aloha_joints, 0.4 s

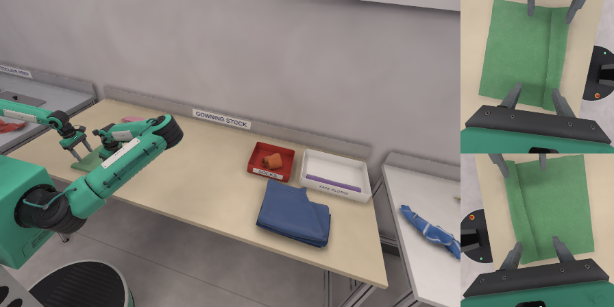R joints 115 31 -120 117 -78 48 -11, 506 -46 67, 7 30 -95, 100 -2 7, 64. L joints 107 43 -110 119 -82 59 -20, 510 112 67, 7 -30 -95, -100 3 -8, 64. Torso joints 530. Base. Camera -243 -822 901, 76 17 -62, 27 -96 7
[1.860, 0.758, -1.922, 2.073, -1.433, 1.030, -0.357, 0.58, 2.008, 0.534, -2.090, 2.037, -1.359, 0.845, -0.193, 0.59, 0.530, 0.000, 0.000, 0.000]

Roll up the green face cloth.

[1.895, 0.784, -1.952, 2.180, -1.487, 1.006, -0.268, 0.58, 2.046, 0.539, -2.111, 2.144, -1.440, 0.813, -0.069, 0.59, 0.529, 0.000, 0.000, 0.000]
